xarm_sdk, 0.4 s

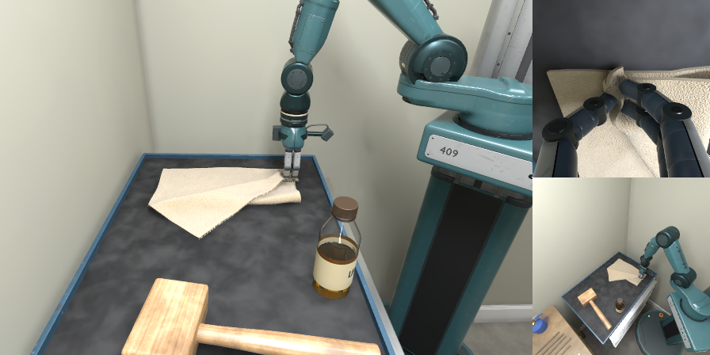R 252 -339 918, 0 0 -100, 71 70 0, 1, tips 0 -11 123, 10 5 124, -10 4 124. Camera 838 87 1316, -66 -56 -50, -66 75 4
arm.set_servo_cartesian([252.2, -339.2, 918.4, -180.0, -0.2, 134.8])
arm.set_gripper_position(4)
arm.move_thumb(0.0, -10.6, 123.0)
arm.move_index(9.7, 4.6, 123.7)
arm.move_middle(-9.7, 4.0, 123.7)

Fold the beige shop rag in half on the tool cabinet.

arm.set_servo_cartesian([252.3, -339.1, 918.5, -180.0, -0.1, 134.8])
arm.set_gripper_position(119)
arm.move_thumb(0.0, -18.6, 122.0)
arm.move_index(9.7, 17.7, 122.7)
arm.move_middle(-9.7, 18.2, 122.7)
